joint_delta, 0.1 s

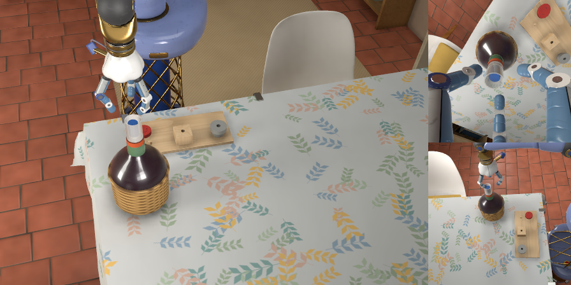R joints 1 42 -6 63 4 75 -116, 631 -40 322, 0 0 -100, -34 94 0, 59, tips 0 -38 146, 33 19 147, -33 19 146. Torso joints 588. Camera 1500 37 1084, -69 10 -72, 11 99 3

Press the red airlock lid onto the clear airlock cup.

R495494490511506496436500t500500500i500500500m500500500
